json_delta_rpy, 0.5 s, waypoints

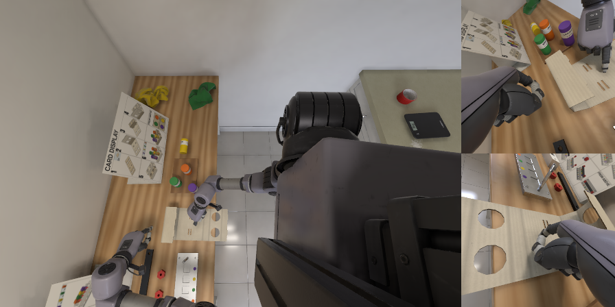R 316 -50 889, -7 -11 -99, 52 85 -13, 0, tips 33 78 94, 27 113 120, 5 40 64, -11 38 59, -27 36 55. L 509 101 1028, -4 17 -98, -22 96 18, 0, tips 33 -78 95, 26 -107 124, 5 -40 64, -11 -37 59, -27 -36 54. Base. Camera 167 -53 1854, 5 -34 -94, -99 -14 0

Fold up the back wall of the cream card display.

{"right": {"position": {"x": -3.5, "y": -0.9, "z": -2.7}, "rotation": {"roll": -1.2, "pitch": 0.8, "yaw": 0.1}, "thumb": {"thumb_x": 0.0, "thumb_y": 0.0, "thumb_z": -0.1}, "index": {"index_x": -1.1, "index_y": -12.4, "index_z": 4.6}, "middle": {"middle_x": 0.0, "middle_y": -0.8, "middle_z": 0.8}, "ring": {"ring_x": 0.2, "ring_y": -0.4, "ring_z": -0.2}, "little": {"little_x": 0.4, "little_y": -0.4, "little_z": 0.8}}, "left": {"position": {"x": 0.8, "y": -3.3, "z": -2.4}, "rotation": {"roll": 0.0, "pitch": -0.1, "yaw": 0.0}, "thumb": {"thumb_x": 0.0, "thumb_y": 0.1, "thumb_z": 0.0}, "index": {"index_x": 0.3, "index_y": -3.1, "index_z": -2.2}, "middle": {"middle_x": 0.0, "middle_y": -0.1, "middle_z": -0.2}, "ring": {"ring_x": 0.2, "ring_y": 0.0, "ring_z": -0.1}, "little": {"little_x": 0.1, "little_y": 0.0, "little_z": -0.1}}, "base": {"forward": 0.2, "left": 0.1, "turn_left": 0.0}}
